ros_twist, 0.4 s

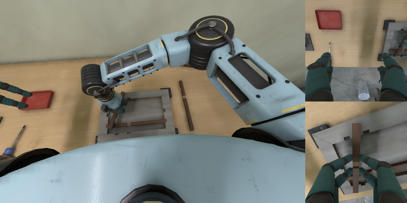R 311 139 70, 1 0 -100, -29 -96 -1, 10, tips 19 -13 130, 19 13 130, -19 12 131, -19 -14 130. L 286 418 258, 0 0 -100, 0 -100 0, 112, tips 19 66 131, 19 -66 131, -19 -66 131, -19 66 131. Base. Head -6 66. Camera 111 -3 555, 40 -4 -91, -10 -100 0

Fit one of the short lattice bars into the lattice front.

right_twist: {linear: {x: -0.013, y: 0.007, z: -0.016}, angular: {x: -0.01, y: -0.01, z: 0.53}}
right_gripper: {position: 0.000}
right_thumb: {thumb_x: 0.000, thumb_y: 0.000, thumb_z: 0.000}
right_index: {index_x: 0.000, index_y: 0.000, index_z: 0.000}
right_middle: {middle_x: 0.000, middle_y: 0.000, middle_z: 0.000}
right_ring: {ring_x: 0.000, ring_y: 0.000, ring_z: 0.000}
left_twist: {linear: {x: 0.000, y: 0.000, z: 0.000}, angular: {x: 0.00, y: 0.00, z: 0.00}}
left_gripper: {position: 0.112}
left_thumb: {thumb_x: 0.000, thumb_y: 0.000, thumb_z: 0.000}
left_index: {index_x: 0.000, index_y: 0.000, index_z: 0.000}
left_middle: {middle_x: 0.000, middle_y: 0.000, middle_z: 0.000}
left_ring: {ring_x: 0.000, ring_y: 0.000, ring_z: 0.000}
cmd_vel: {linear: {x: 0.000, y: 0.000}, angular: {z: 0.000}}
head: {pan: 0.00, tilt: 0.00}
